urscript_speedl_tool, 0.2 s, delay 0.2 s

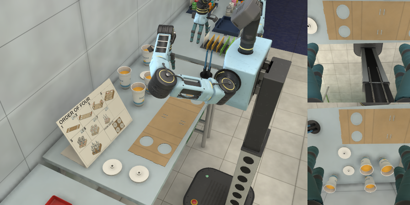R 257 843 1526, 0 100 0, -48 0 -88, 112, tips 19 -66 131, 19 66 131, -19 66 131, -19 -66 131. L 56 887 1230, 0 100 0, 48 0 88, 112, tips 19 66 131, 19 -66 131, -19 -66 131, -19 66 131. Base. Camera 1325, 0 66 75, 100 0 0

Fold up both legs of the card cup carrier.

speedl(in_tool([0.002, -0.002, 0.000, 0.00, 0.00, 0.00]), a=5) # right
rq_move(0) # right
set_thumb([0.000, 0.000, 0.000]) # right
set_index([0.000, 0.000, 0.000]) # right
set_middle([0.000, 0.000, 0.000]) # right
set_ring([0.000, 0.000, 0.000]) # right
speedl(in_tool([0.022, -0.071, 0.036, 0.00, 0.00, -1.17]), a=5) # left
rq_move(0) # left
set_thumb([0.000, 0.000, 0.000]) # left
set_index([0.000, 0.000, 0.000]) # left
set_middle([0.000, 0.000, 0.000]) # left
set_ring([0.000, 0.000, 0.000]) # left
set_base([0.000, 0.000, 0.00])
